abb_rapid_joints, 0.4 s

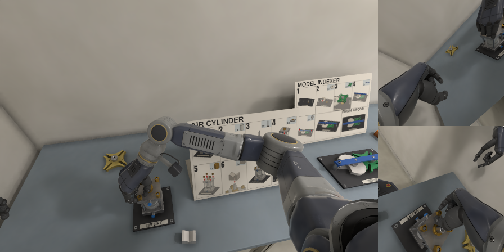R joints 22 67 -82 83 96 -71 -54, 424 34 129, 0 0 -100, -31 95 0, 9, tips 15 30 124, 15 64 125, 6 43 74, -10 41 66, -22 39 60. L joints 98 85 -83 118 89 -61 -1, 397 333 232, 1 0 -100, -94 34 -1, 12, tips 15 -28 124, 15 -66 125, 7 -44 74, -10 -40 66, -21 -39 60. Torso joints 654. Base. Head -18 42. Camera 112 -25 672, 71 -23 -67, -31 -95 0
T_ROB_R: MoveAbsJ [22.3,67.4,-82.2,82.6,95.8,-70.9,-54.0], vmax, fine, tool0;
T_ROB_R: g_MoveTo 9.2;
T_ROB_R: Set_thumb [15.2,29.7,124.0];
T_ROB_R: Set_index [15.2,64.2,125.2];
T_ROB_R: Set_middle [6.2,43.5,73.9];
T_ROB_R: Set_ring [-9.6,40.5,66.0];
T_ROB_R: Set_little [-21.7,38.7,59.6];
T_ROB_L: MoveAbsJ [98.0,84.8,-83.1,117.8,89.0,-61.1,-0.8], vmax, fine, tool0;
T_ROB_L: g_MoveTo 11.8;
T_ROB_L: Set_thumb [15.1,-28.0,124.2];
T_ROB_L: Set_index [15.0,-65.8,125.4];
T_ROB_L: Set_middle [6.6,-43.8,74.0];
T_ROB_L: Set_ring [-9.9,-40.2,65.9];
T_ROB_L: Set_little [-21.4,-39.3,59.7];
Set_torso [654.1];
Set_base [0.0,0.0,0.0];
Set_head [-17.9,42.0];

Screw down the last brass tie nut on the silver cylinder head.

T_ROB_R: MoveAbsJ [23.1,67.2,-82.5,83.9,94.4,-69.6,-50.7], vmax, fine, tool0;
T_ROB_R: g_MoveTo 0.8;
T_ROB_R: Set_thumb [15.3,35.7,123.9];
T_ROB_R: Set_index [16.3,58.1,125.3];
T_ROB_R: Set_middle [6.2,43.8,74.2];
T_ROB_R: Set_ring [-9.6,40.6,65.5];
T_ROB_R: Set_little [-21.5,38.6,59.5];
T_ROB_L: g_MoveTo 11.1;
T_ROB_L: Set_thumb [15.4,-27.7,124.2];
T_ROB_L: Set_index [14.7,-65.7,125.3];
T_ROB_L: Set_middle [6.6,-43.2,73.7];
T_ROB_L: Set_ring [-9.9,-40.1,65.7];
T_ROB_L: Set_little [-20.9,-39.2,59.1];
Set_base [-0.1,-0.2,0.0];
Set_head [-17.8,42.0];
